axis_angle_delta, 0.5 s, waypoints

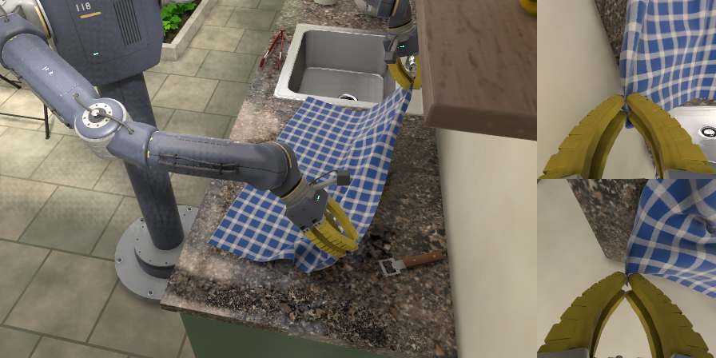R 904 133 126, 69 35 -64, -60 77 -22, 0. L 651 603 187, 39 20 -90, -79 -42 -44, 1. Camera 1191 -277 837, -55 40 -73, 59 81 0

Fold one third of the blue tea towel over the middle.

right position: 1.3 -1.9 6.3; rotation: -0.80 -0.26 0.54 20.3; gripper: 0.1
left position: -0.6 0.9 0.0; rotation: -0.53 0.81 0.25 1.7; gripper: 0.1
